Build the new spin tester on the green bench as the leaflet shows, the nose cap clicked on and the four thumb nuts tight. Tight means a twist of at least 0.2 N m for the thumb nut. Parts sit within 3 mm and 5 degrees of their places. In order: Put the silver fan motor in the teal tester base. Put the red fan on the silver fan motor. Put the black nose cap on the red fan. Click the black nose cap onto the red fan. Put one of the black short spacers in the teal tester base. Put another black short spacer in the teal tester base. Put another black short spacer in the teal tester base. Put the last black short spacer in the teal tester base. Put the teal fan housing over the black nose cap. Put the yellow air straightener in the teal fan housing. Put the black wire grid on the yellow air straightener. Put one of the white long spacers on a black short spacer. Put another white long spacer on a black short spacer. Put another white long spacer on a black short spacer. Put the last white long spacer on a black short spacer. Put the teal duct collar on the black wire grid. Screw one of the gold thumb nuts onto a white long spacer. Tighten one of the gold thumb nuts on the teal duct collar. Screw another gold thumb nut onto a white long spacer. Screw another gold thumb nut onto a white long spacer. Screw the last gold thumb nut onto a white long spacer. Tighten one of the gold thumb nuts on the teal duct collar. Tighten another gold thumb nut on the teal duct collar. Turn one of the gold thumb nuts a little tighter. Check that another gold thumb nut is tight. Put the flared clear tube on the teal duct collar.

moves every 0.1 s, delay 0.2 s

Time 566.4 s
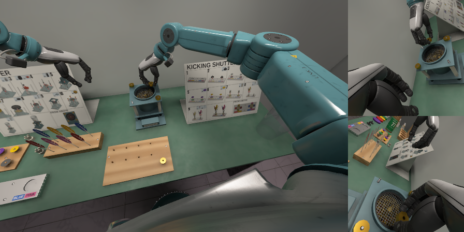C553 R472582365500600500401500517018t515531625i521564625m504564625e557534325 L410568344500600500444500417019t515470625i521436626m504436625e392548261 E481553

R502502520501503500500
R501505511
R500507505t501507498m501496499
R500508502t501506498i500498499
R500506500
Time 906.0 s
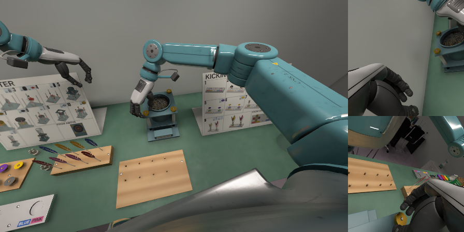C553 R470591326499600500440500420031t515524624i522569625m504570625e548540324 L410568345500600500444500417019t515470625i521436626m504436625e391548261 E481553

R500500501501467500500e461493488
R500502501501476499500
R500502502502483499500
R500503501501487499500
R500503500501491500500
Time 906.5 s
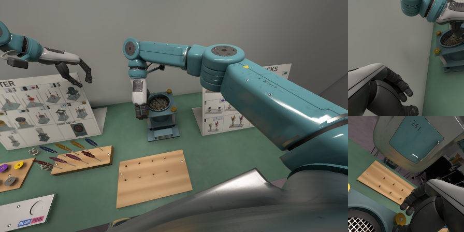C553 R470592326500600499500499400031t515524624i522569625m504570625e528539319 L410568345500600500444500417019t515470625i521436626m504436625e391548261 E481553

R500503500501494500500
hold
R500500500500499499500
hold
hold
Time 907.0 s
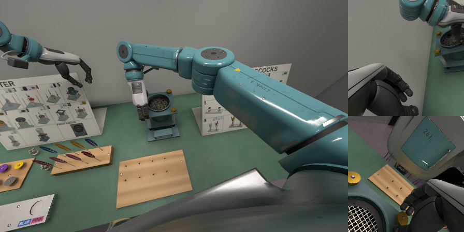C553 R470593327500600500515500401031t515524624i522569625m504570625e523539316 L410569345500600500444500417019t515470625i521436626m504436625e391548261 E481553

Rt500502500i500498500m500497500
Rt500504500i500496500m500495500
Rm500495500
Rt500504500i500496500m500495500
Rt500499500i500496500m500495500
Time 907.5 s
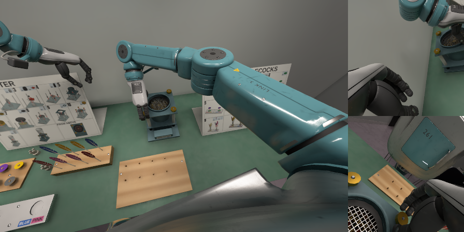C553 R470593327501600500515500401027t515526624i522568625m504567625e522539316 L410569345500600500444500417019t515470625i521436626m504436625e391548261 E481553

Ri500496500m500495500
Ri500498500m500499499
Rt500505500m500499499
Rt501509498i499496498m500497498
Rt501512497i499494498m500496498
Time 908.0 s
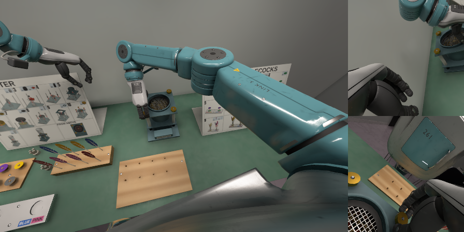C553 R470593327501600500515500401021t515527624i522563625m504562625e522539316 L410569345500600500444500417019t515470625i521436626m504436625e391548261 E481553

Rt501510497
Ri500493498m501495499
R500500500500502500500
R500500500500506500500
R500500500500511500500t501510498
R500500500500515501500
R500500500500520501500
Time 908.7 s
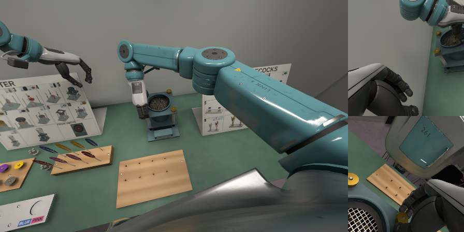C553 R470593327501600500510500400018t515529624i522562625m504562626e523539317 L410569345500600500444500417019t515470625i521436626m504436625e391548261 E481553

R500500500500525500500t502512497i499493498m500495498e528499511
R500500500500528500500t502514496i499492497m500494497
R500500500500528500500t502515496i499491497
R500500500500528501500
R500500500500529501500e532497506
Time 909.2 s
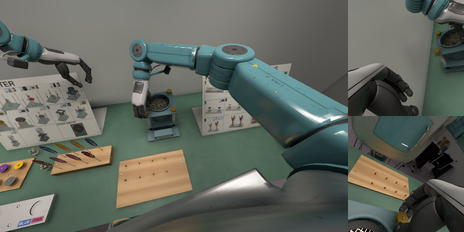C553 R470593326501600501468501405018t515529624i521562625m504561625e536539322 L410568345500600500444500417019t515470625i521436626m504436625e391548261 E481553

R500500500500529501500
R500500500500529500500
R500500500500529500500
R500500500500528501500e523489502
R500500500500528501500
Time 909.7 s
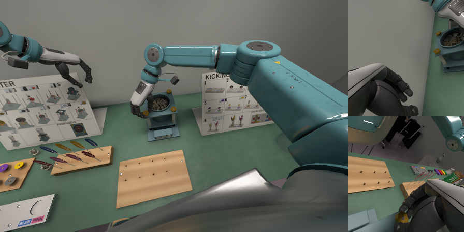C553 R470593327501600501425501434018t515529624i521562625m504561625e552538325 L410569345500600500444500417019t515470625i521436626m504436625e391549261 E481553

R500500500500529500500
R500500500500529500500
R500500499500528500500e507476498
R500501499500528500500
R500501499500529500500
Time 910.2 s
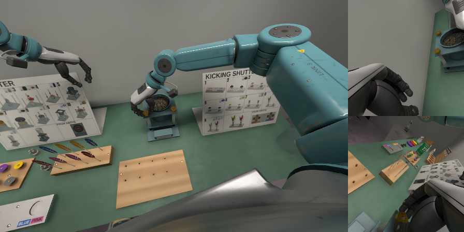C553 R470593326501600501402501480018t515529624i521562625m504561625e561530325 L410568344500600500444500417019t515470625i521436626m504436625e391548261 E481553

R500500499499529500500
R500500499499529500500
R499501499500529500500
R499501500500529500500
R499500500500529500500
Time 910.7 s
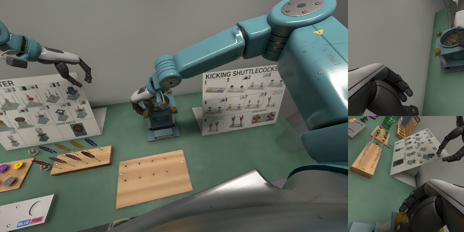C553 R470592326501600500405501531018t514529624i521562625m504562625e561519323 L410568344500600500444500417019t515470625i521436626m504436625e391548261 E481553

R499500500501529500500t504514496e484501500
R499500500501529500500
R499500500500529500500
R499501500500527500500
R499500500500523500500e478500498
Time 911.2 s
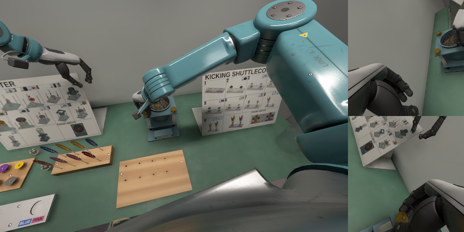C553 R469593327500600500433500574018t514529624i521562625m504561625e554521324 L410569345500600500444500417019t515470625i521436626m504436625e391549261 E481553

R498500499500519499500
R498500500500514499500
R498500500500509499500
hold
hold
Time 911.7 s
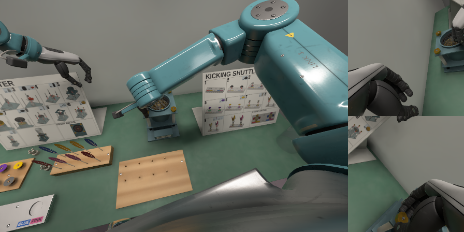C553 R469592326500600500461500592018t514529624i521562625m504561625e546520323 L410568344500600500444500417019t515470625i521436626m504436625e391548261 E481553

R499500499500500500500t503511497i500494498m500496498
Rt501504499i500498499m500499499
Rt500499500i500501500m500501500
Rt500499500i500501500m500501500
Rt500498500i500502500m500502500
Rt500498500i500502500m500502500
Rt500496500i500504500m500504500
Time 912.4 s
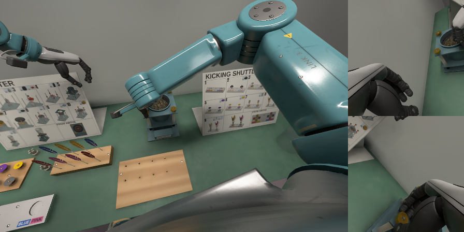C553 R469592326500600500464500593021t514527624i521564625m504563625e545521323 L410568344500600500444500417019t515470625i521436626m504436625e391548261 E481553

Rt500497500i500503500m500504500
Rt501499500m500504500
Rt501500500i500501500
Ri500502500m500502500
hold
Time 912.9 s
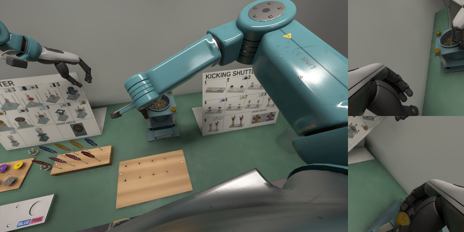C553 R469592326500600500464500593029t514524624i521568625m504568625e545521323 L410568344500600500444500417019t515470625i521436626m504436625e391548261 E481553

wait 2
R500499500500497500500
R500497500500493500500
R501496500500488500500
R501496500500483500500
R501498500500472500500e523497501
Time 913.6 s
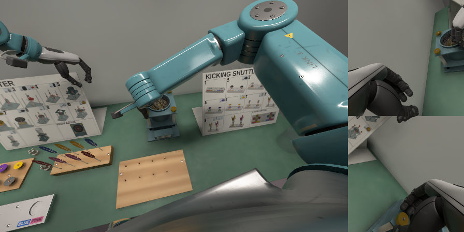C553 R469592326500600500460500592031t515524624i521570625m504570625e546521323 L410568344500600500444500417019t515470625i521436626m504436625e391548261 E481553

R500499500500463500500
R501500500500459500500
R501501499499458500500
R501500500499461500500e513492498
R501499500499465500500
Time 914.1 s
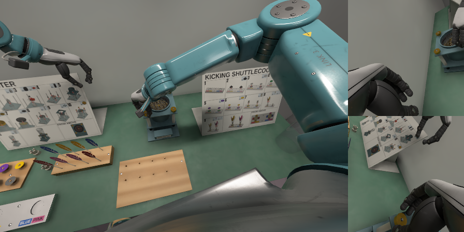C553 R469592326501600501419500558031t515524624i521570625m504570625e557521324 L410569345500600500444500417019t515470625i521436626m504436625e391549261 E481553

R500499501500468501500
R500500501500468501500e506526505
R501500501500467500500e504539506
R501501500500463499500
R501499500500460500500
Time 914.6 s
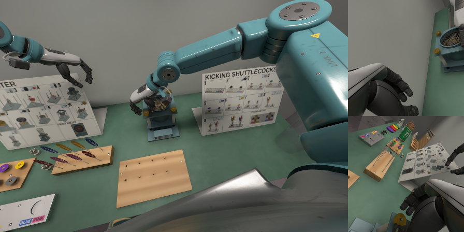C553 R469591326500600501400500498031t515524624i521570625m504570625e562523324 L410569345500600500444500417019t515470625i521436626m504436625e391549261 E481553

R501500499500458500500
R500501501500457500500
R500501501500457500500e460508497
R500500500500457500500
R500500500501457499500
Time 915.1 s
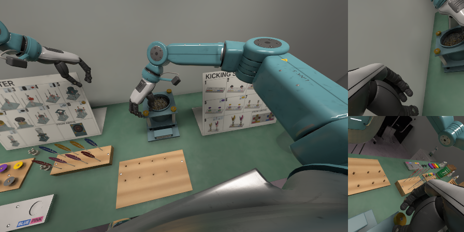C553 R470591326500600500426500433031t515524624i521570625m504570625e553537325 L410568344500600500444500417019t515470625i521436626m504436625e391548261 E481553

R500501501501458499500
R500501501501465499500
R500502500501474499500
R501503501501482499500
R501503501501487499500
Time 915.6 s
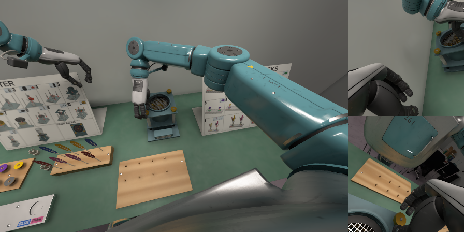C553 R470591326499600499491499400031t515524624i521570625m504570625e531539320 L410568344500600500444500417019t515470625i521436626m504436625e392548261 E481553

R500503501501490500500e489496495
R500503501501493500500
hold
R500501500
hold
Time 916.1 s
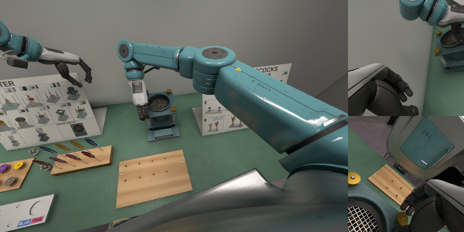C553 R470593327500600500515500401031t515524624i521570625m504570625e523539317 L410568345500600500444500417019t515470625i521436626m504436625e391548261 E481553

hold
Rt500501500m500499500
Rt500504500i500497500m500495500
hold
Rt500504500m500495500
Rt500503500i500497500m500495500
Rt500503500m500495500
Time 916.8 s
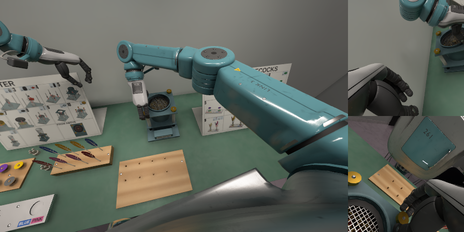C553 R470593327500600500515500401025t515527624i521567625m504566625e523539317 L410568345500600500444500417019t515470625i521436626m504436625e391548261 E481553

Rt500498500i500497501m501500500
Ri500497501m500501500
Ri500496500
Ri500494500
Rt501505499i499496499m500498499
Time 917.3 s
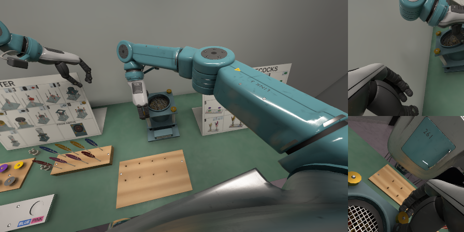C553 R470593327500600500515500401022t515527624i521563626m504564626e523539317 L410568345500600500444500417019t515470625i521436626m504436625e391548261 E481553

Rt501511498i499493498m500496499
Rt502516496i499490496m500494498
R500500500500504500500t501514496
R499500500500511500500t500508498i500493497m501497498
R499500500500516500500
R500500500500518500500t501509498i499493498m500496499
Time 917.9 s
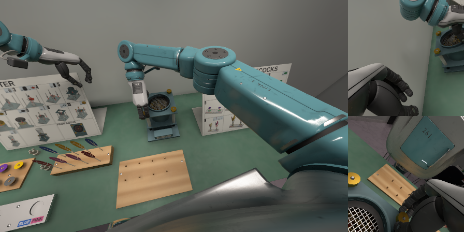C553 R470593327500600501511501401017t515530624i521561625m504562625e524539317 L410568345500600500444500417019t515470625i521436626m504436625e391548261 E481553

R500500500500518500500t501511497i499492497
R500500500500518500500t502512497i499491497m500494498
R499500500500518501500t502513497i499490497
R499500500500518501500t502513496e521498506
R499500500500518500500
